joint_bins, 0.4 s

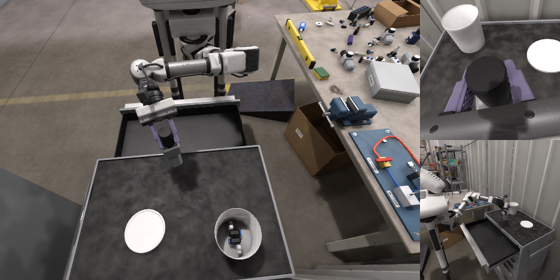R joints -39 113 73 113 122 99 91, 800 -101 332, 82 27 -51, 32 -95 0, 40. Torso joints 616. Camera 1127 2 819, -55 4 -83, 9 100 -2

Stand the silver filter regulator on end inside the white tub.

123 130 120 99 126 111 162 69 128
